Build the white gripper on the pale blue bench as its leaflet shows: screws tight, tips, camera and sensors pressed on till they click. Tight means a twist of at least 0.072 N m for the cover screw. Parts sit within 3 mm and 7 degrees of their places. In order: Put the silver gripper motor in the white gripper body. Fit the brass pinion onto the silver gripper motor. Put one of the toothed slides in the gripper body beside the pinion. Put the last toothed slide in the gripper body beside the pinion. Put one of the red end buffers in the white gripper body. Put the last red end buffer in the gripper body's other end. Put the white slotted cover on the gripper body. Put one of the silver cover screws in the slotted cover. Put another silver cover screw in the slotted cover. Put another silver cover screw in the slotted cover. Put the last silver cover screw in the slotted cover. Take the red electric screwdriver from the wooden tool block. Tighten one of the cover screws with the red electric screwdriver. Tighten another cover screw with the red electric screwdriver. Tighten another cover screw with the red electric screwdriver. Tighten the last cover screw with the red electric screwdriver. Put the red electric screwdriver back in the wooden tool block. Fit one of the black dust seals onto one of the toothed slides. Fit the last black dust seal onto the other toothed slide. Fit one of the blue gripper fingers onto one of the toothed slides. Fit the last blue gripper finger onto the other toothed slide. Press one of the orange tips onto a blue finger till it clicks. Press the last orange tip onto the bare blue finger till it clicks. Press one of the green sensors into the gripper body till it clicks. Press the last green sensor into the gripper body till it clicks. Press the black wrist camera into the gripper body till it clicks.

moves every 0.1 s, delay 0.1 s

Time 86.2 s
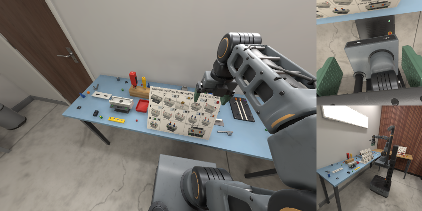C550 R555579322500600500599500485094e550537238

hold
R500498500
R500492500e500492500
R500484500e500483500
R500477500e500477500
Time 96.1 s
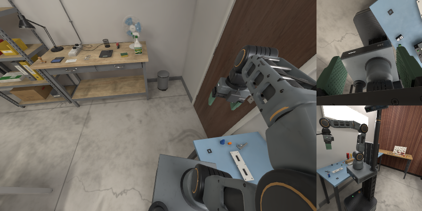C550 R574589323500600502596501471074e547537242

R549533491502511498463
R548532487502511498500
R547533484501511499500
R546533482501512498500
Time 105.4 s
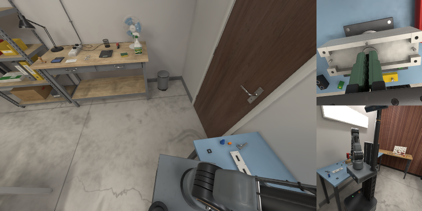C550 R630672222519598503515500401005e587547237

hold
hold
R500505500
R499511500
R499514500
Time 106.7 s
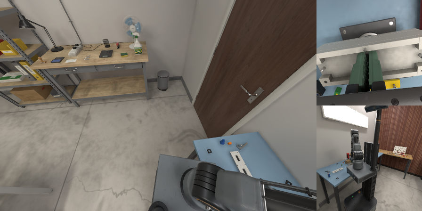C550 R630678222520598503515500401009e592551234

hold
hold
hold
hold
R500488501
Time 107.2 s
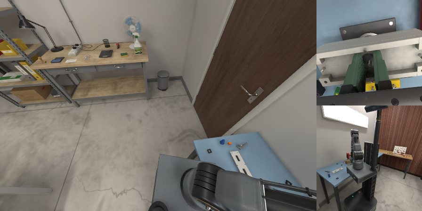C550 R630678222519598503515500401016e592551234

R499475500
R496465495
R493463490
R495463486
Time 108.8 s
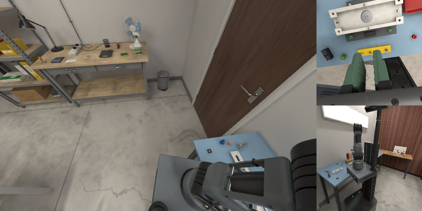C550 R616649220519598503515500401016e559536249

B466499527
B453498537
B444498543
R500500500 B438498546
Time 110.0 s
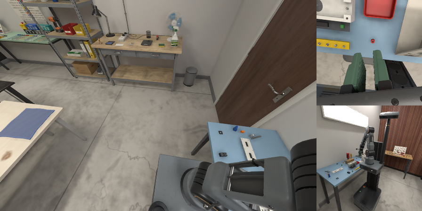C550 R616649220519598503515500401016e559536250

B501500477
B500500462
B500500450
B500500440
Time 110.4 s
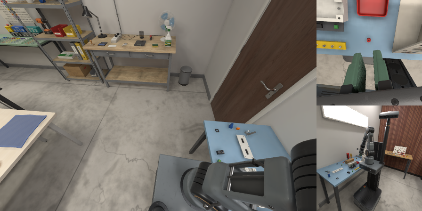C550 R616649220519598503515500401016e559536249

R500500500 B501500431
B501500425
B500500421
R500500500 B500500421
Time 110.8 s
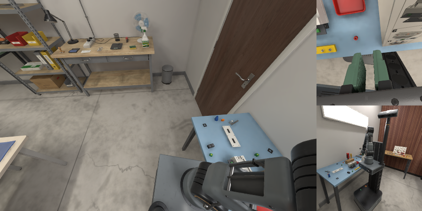C550 R616649220519598503515500401016e559536249

B500500423
B500500429
B500500437
B500500447
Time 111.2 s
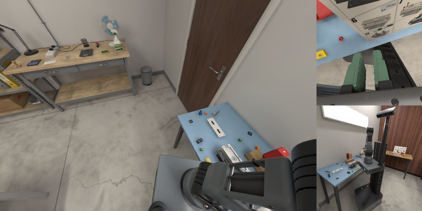C550 R616649220519598503515500401016e559536249

B500500459
B500500473
B500500487
R500500501
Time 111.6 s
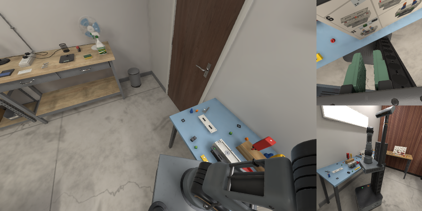C550 R616649220519598503515500401016e559536249

hold
hold
hold
R500484500 B500500500
R500468500
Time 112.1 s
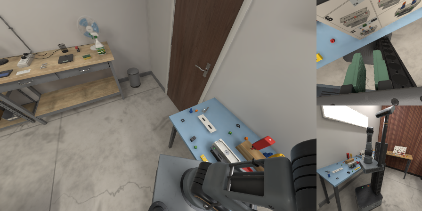C550 R616649220519598503515500401016e559536249

R500453500
R502447501500500500528
R509445502500499501500
R518450504500498502500
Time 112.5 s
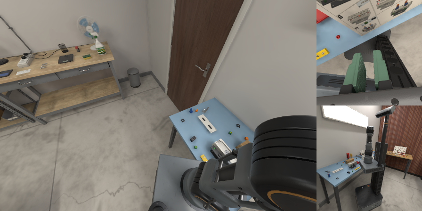C550 R616632220520598503515500401016e547536257

R534466507500497502500
R547483511499495503500
R554498513499494504500
R556506513499495504500
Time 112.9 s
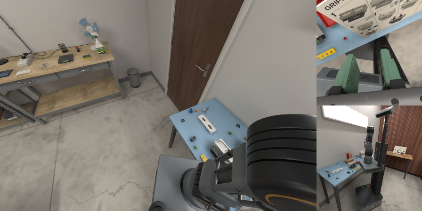C550 R628617223516599502519499402041e549536255

R555510514500495503500
R555511515500494503500
R555511515499494503500
R555511514499494503500
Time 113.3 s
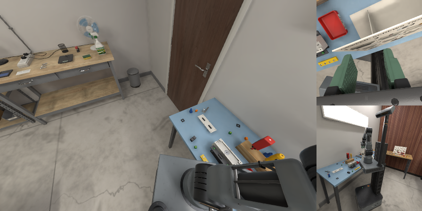C550 R650620229510599502527500404044e570538249

R556512513499494502500
R556512513499495502500
R556511514499495503500
R555512514499494503500
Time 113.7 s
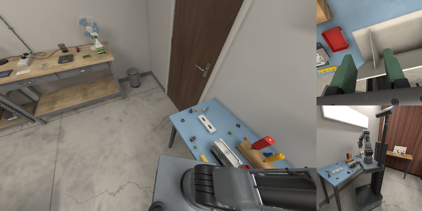C550 R673625234506600501534499406044e591547247

R552517513499494502500
R546523512499495502500
R536529510500497502500
R525533506500498501500
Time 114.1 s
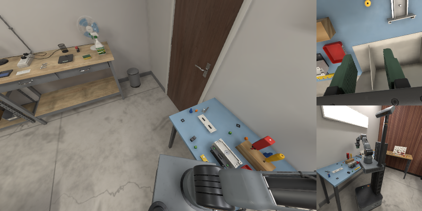C550 R694631240501600500541500409044e611564248

R514535503
R507537502
R503538501500499500500
R501538500
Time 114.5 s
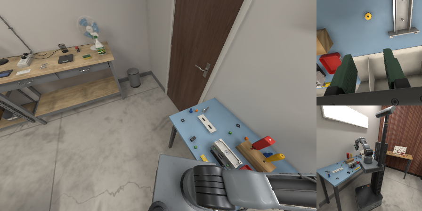C550 R701645242500600500543500410044e619576249

R500538500
R500537500
R500537500
R500537500
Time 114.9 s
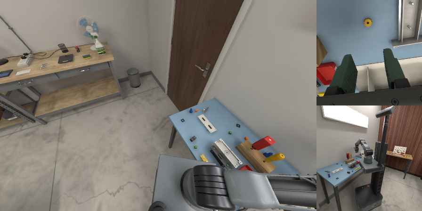C550 R701661242499600500544500410044e622583248

R500537501
R500537501
R499537500
R499537500
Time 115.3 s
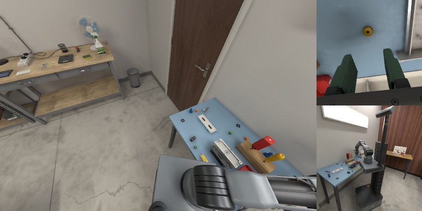C550 R701677242499600500544500410044e625591248

R500534500
R500529500
R500517500
R500506500
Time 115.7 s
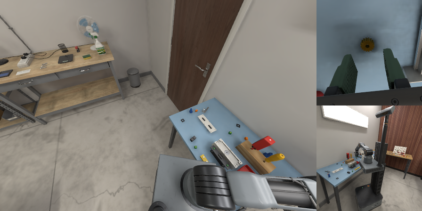C550 R701691242499600500544500410044e628600248

hold
hold
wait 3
R499499499
hold
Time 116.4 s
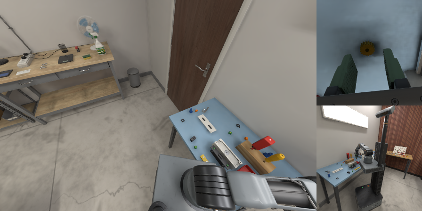C550 R701692242499600500544500410044e628601248

hold
hold
R503507502
R505513504
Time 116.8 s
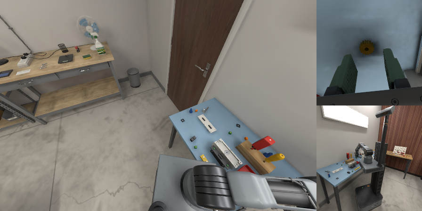C550 R701692242499600500544500410044e628601248

R504516504
R503512503
R502507501
hold
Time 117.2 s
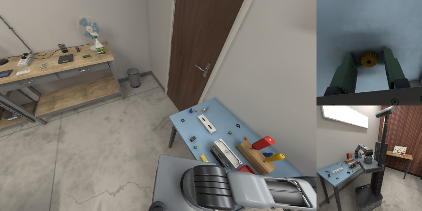C550 R703698243499600500544500410044e629607249

R500500500
R500499500500500499460
R500500500500500499460
R500500500500500500460
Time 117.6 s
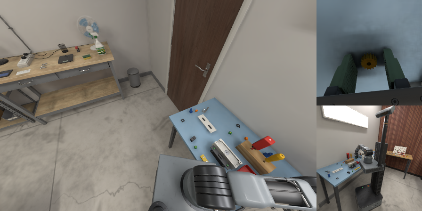C550 R703698243500600500544500410043e629608249

R500500500500500500461
hold
hold
hold
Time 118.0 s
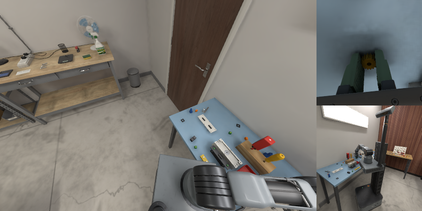C550 R703698243500600500544500410021e629608249

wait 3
R500485500
R500469500
R501454501
R500449501
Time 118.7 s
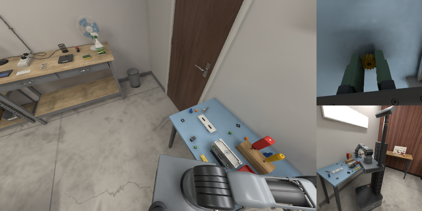C550 R703692243500600500544500410021e628603249

R501444501
R500443500
R499443500
R498444501
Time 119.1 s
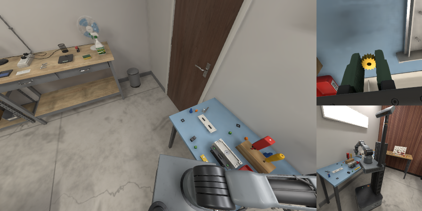C550 R703670244500600500544500410021e625588249

R491448506
R482454512
R470466521
R460479527
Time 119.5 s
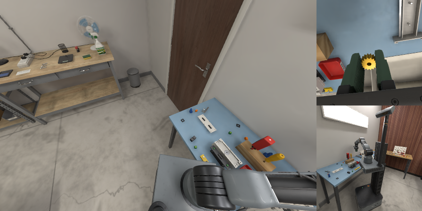C550 R700648246500600500544500410021e618574250

R454492530500500501500
R454499530
R454503530
R454504531
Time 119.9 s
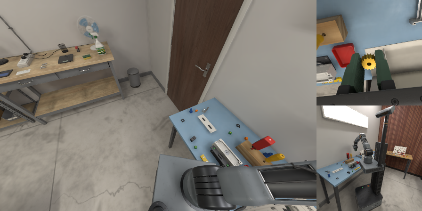C550 R682643257500600500544500410021e605558256

R453503531
R453503531
R453503531
R453503531
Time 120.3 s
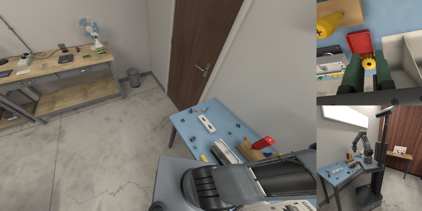C550 R663644270500600500544500410021e592548260

R454503531
R454503531
R453503531
R453503531
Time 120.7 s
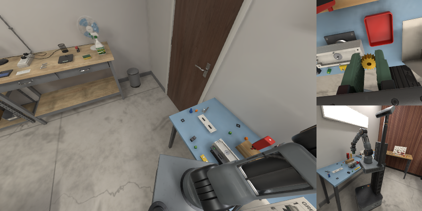C550 R643646282500600499544499410021e580542263

R454504531
R456508531
R462520527
R470534521
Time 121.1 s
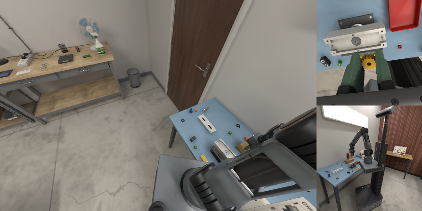C550 R624648295500600499544499410021e570539265

R483544512
R494547505
R500541501
R501531500
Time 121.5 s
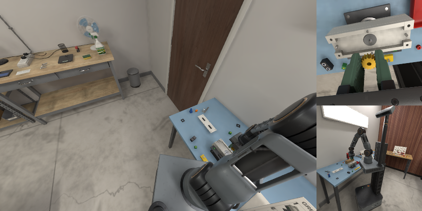C550 R615664300500600499544500410021e578543274

R500516500
R500505500
hold
hold
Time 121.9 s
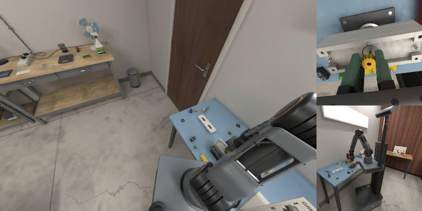C550 R615672300500600500544500410021e584547278

R499505498
R498509497
R499507498
hold
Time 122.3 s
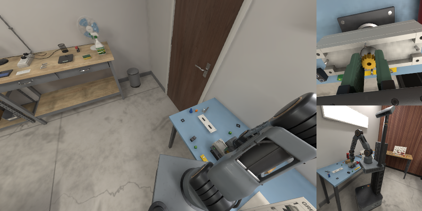C550 R615674300500600500544500410021e585548279

R500500500
hold
R500501500
R499505500
R499508500
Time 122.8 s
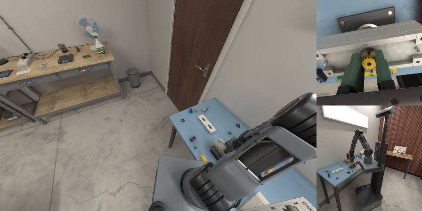C550 R615675300500600500544500410021e586548279

R499506500
R500502500
hold
hold
